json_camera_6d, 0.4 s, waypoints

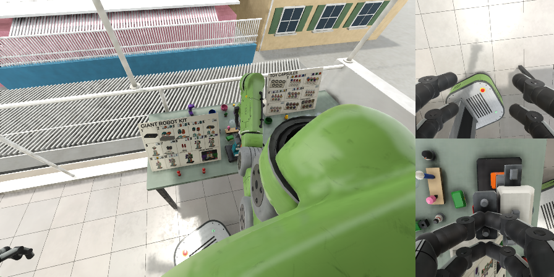R 176 -72 798, 1 56 83, 20 81 -55, 0, tips 19 -4 146, 18 5 146, -18 5 146, -18 -4 146. L -593 410 465, 1 58 82, -6 -82 57, 57, tips 19 36 147, 18 -37 146, -18 -37 147, -18 36 147. Base. Camera 847, 0 -58 -82
{"right": {"position": [0.176, -0.072, 0.798], "rotation": [0.981, -0.169, 0.100, 0.196, 0.809, -0.555], "gripper": 0.000, "thumb": [0.019, -0.004, 0.146], "index": [0.018, 0.005, 0.146], "middle": [-0.018, 0.005, 0.146], "ring": [-0.018, -0.004, 0.146]}, "left": {"position": [-0.593, 0.410, 0.465], "rotation": [-0.998, 0.056, -0.029, -0.063, -0.816, 0.575], "gripper": 0.057, "thumb": [0.019, 0.036, 0.147], "index": [0.018, -0.037, 0.146], "middle": [-0.018, -0.037, 0.147], "ring": [-0.018, 0.036, 0.147]}, "base": [0.000, 0.000, 0.000]}

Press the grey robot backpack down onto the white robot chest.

{"right": {"position": [0.176, -0.063, 0.806], "rotation": [0.981, -0.162, 0.110, 0.196, 0.802, -0.565], "gripper": 0.000, "thumb": [0.019, 0.021, 0.129], "index": [0.018, -0.032, 0.120], "middle": [-0.018, -0.032, 0.119], "ring": [-0.018, 0.033, 0.119]}, "left": {"position": [-0.593, 0.409, 0.465], "rotation": [-0.998, 0.056, -0.030, -0.063, -0.815, 0.576], "gripper": 0.057, "thumb": [0.019, 0.036, 0.147], "index": [0.018, -0.037, 0.146], "middle": [-0.018, -0.037, 0.147], "ring": [-0.018, 0.036, 0.147]}, "base": [0.000, 0.000, 0.000]}
